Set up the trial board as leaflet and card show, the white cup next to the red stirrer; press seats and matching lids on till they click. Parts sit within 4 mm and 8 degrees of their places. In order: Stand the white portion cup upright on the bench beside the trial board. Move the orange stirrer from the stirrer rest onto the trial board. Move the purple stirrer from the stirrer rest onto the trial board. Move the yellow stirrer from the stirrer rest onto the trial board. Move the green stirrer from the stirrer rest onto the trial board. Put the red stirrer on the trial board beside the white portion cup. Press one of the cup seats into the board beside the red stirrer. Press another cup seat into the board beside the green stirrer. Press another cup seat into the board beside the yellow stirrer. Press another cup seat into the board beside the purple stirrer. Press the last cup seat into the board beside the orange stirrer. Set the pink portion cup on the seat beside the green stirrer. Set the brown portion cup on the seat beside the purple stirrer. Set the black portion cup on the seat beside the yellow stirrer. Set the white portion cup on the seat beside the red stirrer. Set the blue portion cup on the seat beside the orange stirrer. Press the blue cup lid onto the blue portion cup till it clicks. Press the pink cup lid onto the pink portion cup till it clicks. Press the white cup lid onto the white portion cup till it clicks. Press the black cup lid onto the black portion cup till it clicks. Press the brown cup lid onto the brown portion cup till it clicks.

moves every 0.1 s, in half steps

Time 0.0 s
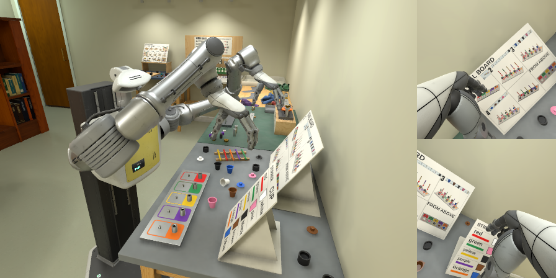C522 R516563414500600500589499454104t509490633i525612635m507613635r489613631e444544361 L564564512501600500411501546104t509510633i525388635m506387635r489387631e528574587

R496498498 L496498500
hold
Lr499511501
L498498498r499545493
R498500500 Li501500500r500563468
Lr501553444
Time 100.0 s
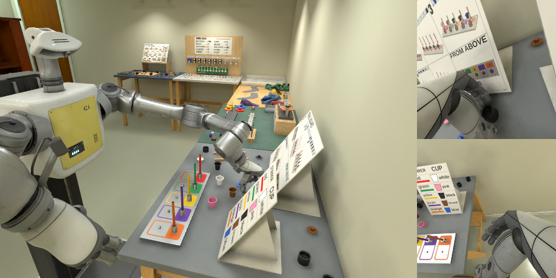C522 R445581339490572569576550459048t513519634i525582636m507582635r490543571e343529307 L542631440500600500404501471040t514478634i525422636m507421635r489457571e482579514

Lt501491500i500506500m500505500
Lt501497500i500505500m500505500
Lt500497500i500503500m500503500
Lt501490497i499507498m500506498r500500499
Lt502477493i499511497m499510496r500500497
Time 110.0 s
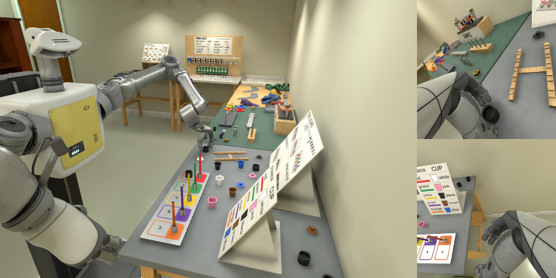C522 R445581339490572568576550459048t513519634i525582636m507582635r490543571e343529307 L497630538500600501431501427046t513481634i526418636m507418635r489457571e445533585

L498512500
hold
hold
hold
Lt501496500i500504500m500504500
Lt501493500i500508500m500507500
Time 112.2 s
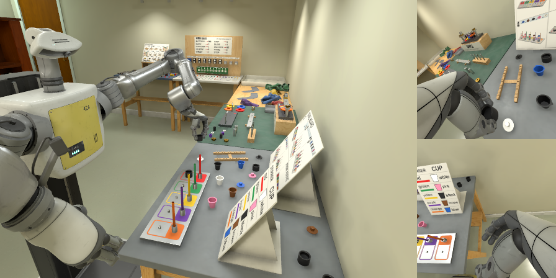C522 R445581339490572568576550459048t513519634i525582636m507582635r490543571e343529307 L489603512501600501431501427025t515471634i526431635m507430635r489456562e456522570

L469480391t499492498r500498499
L469492387t499492498
L469498385t500488497i499505498m500505498e560486369
L469498385t500486496i499506498m500506498e546474364
L469500387t500485496i499507498m500507498e534476364
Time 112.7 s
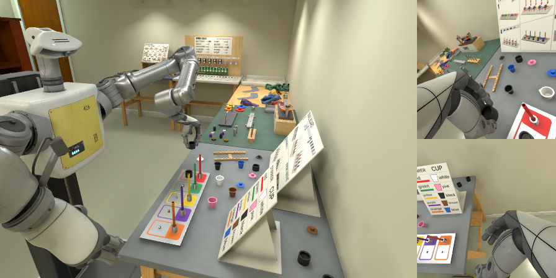C522 R445581339490572568576550459048t513519634i525582636m507582635r490543571e343529307 L481599481500600502431501427025t515471634i525431635m507430635r489453560e472518539

L471504389t500483496i499508498e520476365
L473518399t500482495i499509498m499509497e514490373
L476536409t500483496e515514385
L481562431t500485496i499508498m500508497
L488588454t499486497i499507498
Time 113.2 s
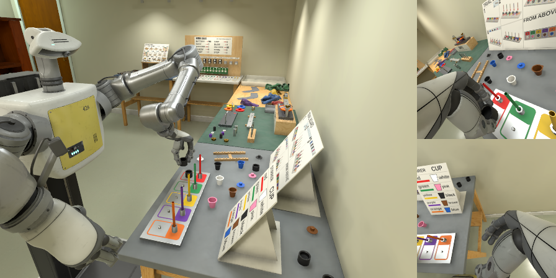C522 R445581339490572568576550459048t513519634i525582636m507582635r490543571e343529307 L474607455500600502432501427024t515471634i526431636m506430635r489453560e477518508

L495592478t499488497i499506498m500506498
L498578496t499489497i499505498m500505498
L498548504t499490498i499504499
L496520504t499491498m500504499
Lt499489498
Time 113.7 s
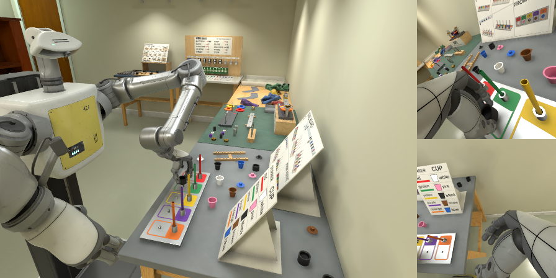C522 R445581339490572568576550459048t513519634i525582636m507582635r490543571e343529307 L474623452500600501431501427025t515472634i526431635m507430635r489453560e480530501

Lt499489497
Lt499490498m500505498
L500500502t499492498
Lt498492498i499504499m500504498
L502506504502500502500t498492498
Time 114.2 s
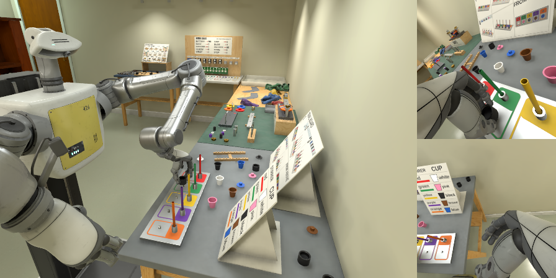C522 R445581339490572569576550459048t513519634i525582636m507582635r490543571e343529307 L474623452500600501431501427025t515472634i526431636m507429635r489453560e480530501

L504510504t499492498
L504508504502500502500t499490498m500505499
L500502502t499489497i499505498
Lt499489497
Lt499489498m499505498
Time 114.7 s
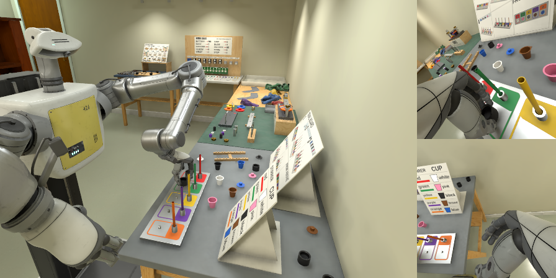C522 R445581339490572569576550459048t513519634i525582636m507582635r490543571e343529307 L475625453499600503431501427025t515471634i526431635m507429636r489453560e481531501

Lt499489498m499506498
L498502502498500498500t499487496i499507498m499507497
L496506502t499487497i499506499
L496512502498500498500t499488497m500506498
L498514502t499487497
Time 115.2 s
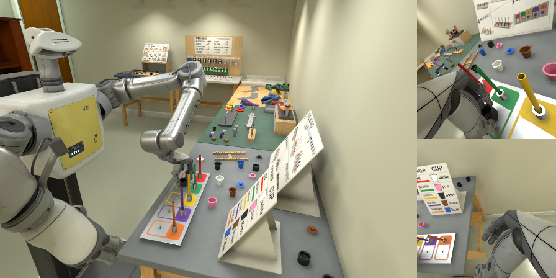C522 R445581339490572569576550459048t513519634i525582636m507582635r490543571e343529307 L474626453500600502431501427025t515471634i526431635m507430635r489453560e481532500

L498516502t499487497
L498514502t498488497
L498510502t498489497i499505498m500505498
Lt498490497
Lt498490498
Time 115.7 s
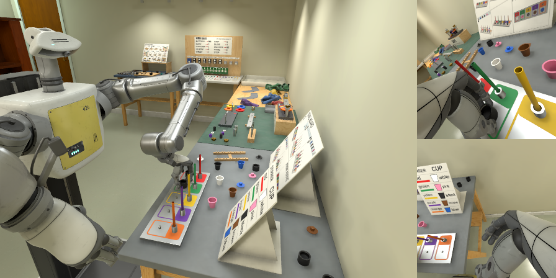C522 R445581339490572569576550459048t513519634i525582636m507582635r490543571e343529307 L474628453500600501431501427025t515471634i526431635m507429635r489453560e481534500

Lt498485496i499507498m500507498
Lt499481495i499509498m500509497
L498500502t498485496i499507499m500507498
L498496502t498489497i499505499m500505498
L500490502t497491498i499504499m500504499
L500488502t497493498i499503499
L498488502t497493498m500503499
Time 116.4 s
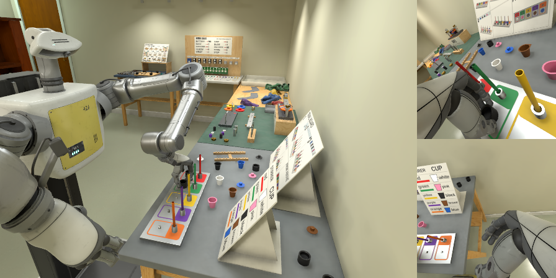C522 R445581339490572569576550459048t513519634i525582636m507582635r490543571e343529307 L475628453500600501431501427025t515472634i526431635m507429635r489453560e481533500

Lt497494498i500502499m500503499r500500501
L498494502t497495499r500501502
Lt498495499m500503499
Lt498496500i500502500m500502500
Lt499499500i500501500m500501500r500499499
L498494502t500500499i500499500m500499500
